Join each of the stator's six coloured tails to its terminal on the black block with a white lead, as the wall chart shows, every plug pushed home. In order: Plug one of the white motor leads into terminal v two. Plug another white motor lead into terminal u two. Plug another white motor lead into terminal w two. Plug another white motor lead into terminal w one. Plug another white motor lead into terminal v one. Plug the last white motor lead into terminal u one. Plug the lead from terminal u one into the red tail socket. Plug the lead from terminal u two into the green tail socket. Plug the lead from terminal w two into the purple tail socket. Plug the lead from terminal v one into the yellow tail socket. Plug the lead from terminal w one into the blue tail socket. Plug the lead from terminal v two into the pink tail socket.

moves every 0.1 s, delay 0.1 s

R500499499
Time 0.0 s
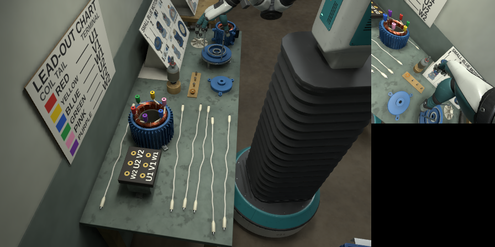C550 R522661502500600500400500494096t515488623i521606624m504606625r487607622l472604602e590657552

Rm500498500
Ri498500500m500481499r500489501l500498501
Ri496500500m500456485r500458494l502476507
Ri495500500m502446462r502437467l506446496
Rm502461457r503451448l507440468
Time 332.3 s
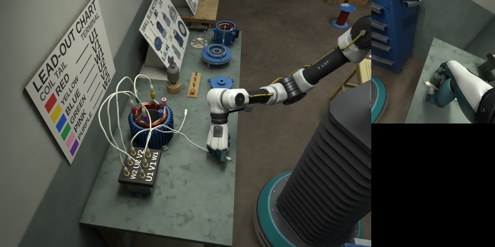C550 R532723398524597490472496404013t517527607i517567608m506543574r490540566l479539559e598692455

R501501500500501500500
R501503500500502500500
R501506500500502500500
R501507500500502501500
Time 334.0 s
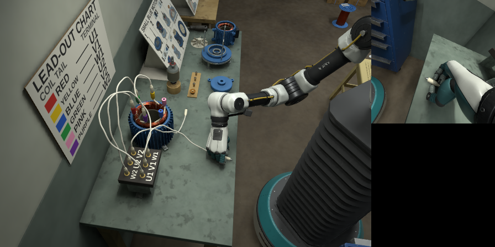C550 R532729399523597489469496405006t518531606i518561608m506543574r490540566l479539559e600693455

Rt500503500i501495500
Rt500500501i500499500
Rt500501499i500498498m500500499r500500499l500500499
Rt500503499i500497498m500500497r500500497l501500497
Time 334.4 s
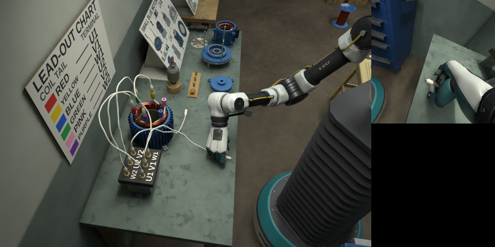C550 R532729399523597489469496405002t518533606i519557609m506543574r490540566l479539559e600693455

hold
Rt500503499i501496498m500500497r500500497l501500497
Rt500503499m500500497r500500497
Rm500500497r500500497l500500498
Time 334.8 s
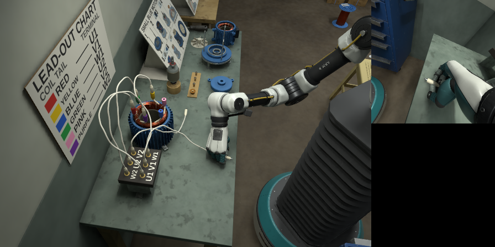C550 R532729399523597489469496405001t518534606i519557608m507543571r490540563l479539556e600693455

Rm500500497r500500497l500501498
hold
Rm500500497r500501498l500501499
hold
R501498499
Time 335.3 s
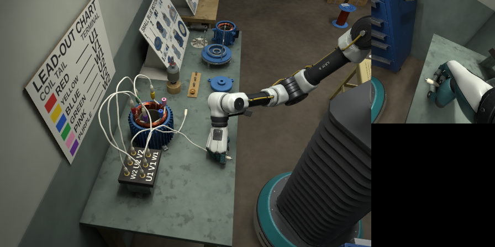C550 R532729399523597489469496405001t518534606i519557608m507543566r490541559l479540553e600693455

R501495499m500501499r500501499l500501499
R501492499
R501489499t500502499i500497499m500501500
R501488499t500501499m500500502r500500501l500500501
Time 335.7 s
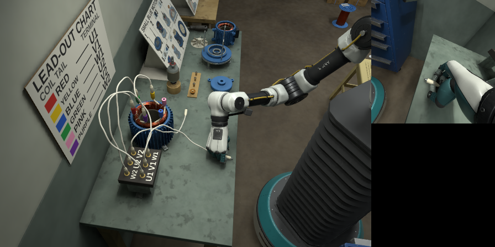C550 R532727399523597489469496405001t518534606i519557608m507544564r490542558l479541552e600693455

R501488499m500500503l500499502
R501489500
R502489500r500500501
R502490500
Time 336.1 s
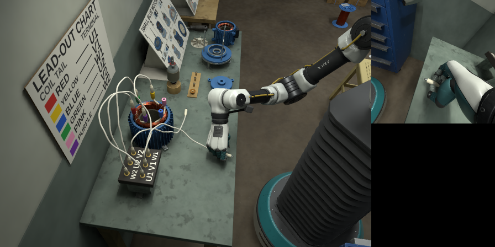C550 R532723399523597489469496405001t518534606i518557608m507544567r490542559l478540554e599693456

hold
hold
hold
R500495500t501502499i501496498m500500501
R500491501500499502500t501505498i501494497m500500499r499500499
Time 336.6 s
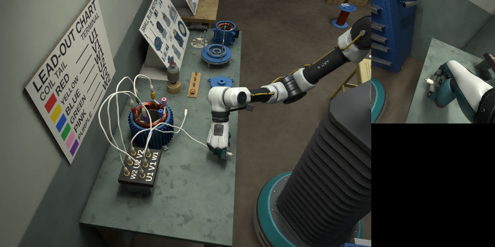C550 R532722399523597489469496405001t518534606i518557608m507544567r490542560l478540554e598692457

R500485502501497503500i501493497m500500498r499501498l500501498
R500481503501496505500t500506497m500500497r500501497
R498476504500495507500i501493497m500500497l501501498
R498471504500494508500m500501498r500501498l500501498
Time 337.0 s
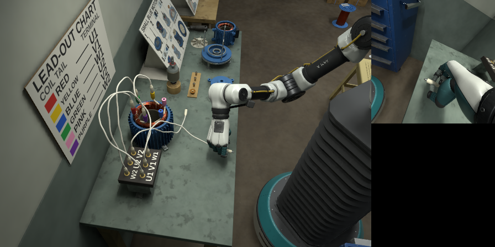C550 R532717400520598490472496404001t518534606i519556608m507544565r490542558l478541553e597692458

R499467505501493509500
R500466506502493510500
R499466507502494510500
R499466508501494510500
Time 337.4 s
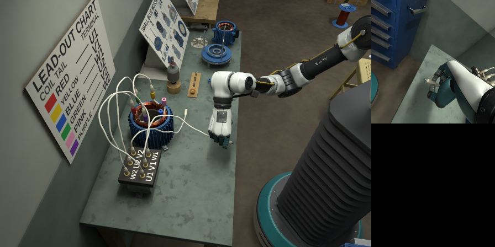C550 R530706402508599492482494402001t518534606i519556608m507545563r490543556l478542551e594689462

R498465508501494510500
R498465508502495511500
R497466508502495511500
R497466509502495510500
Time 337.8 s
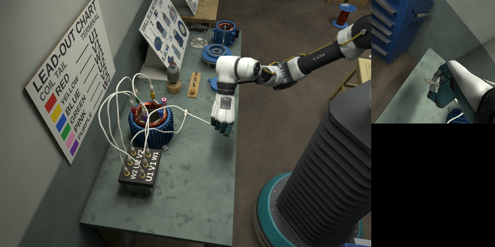C550 R528692405494600495490494401001t518534606i519556608m507545563r490543556l478542551e590684468

R496466509501495510500
R495466509501495511500
R494468510502495511500
R492469510502495511500
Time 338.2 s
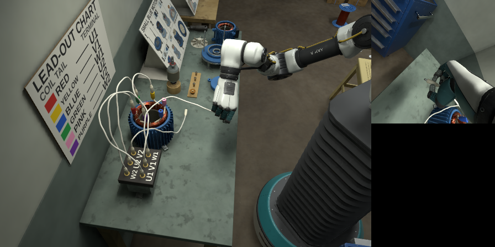C550 R526680409480598496498495400001t518534606i519556608m507545563r490543556l478542551e586677474

R490469510502495511500
R488470509502496511500
R487469509502497512500
R486470509501497512500
